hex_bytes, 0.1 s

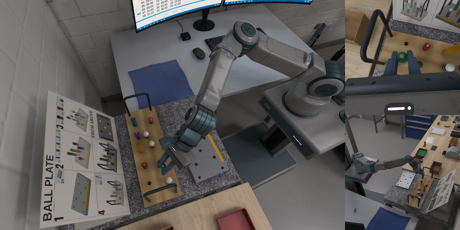R -42 615 176, -50 78 -37, -59 0 81, 19. Camera 1643, -1 85 53, 100 2 0

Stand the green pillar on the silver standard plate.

72A7B87707DC7F7850FFF
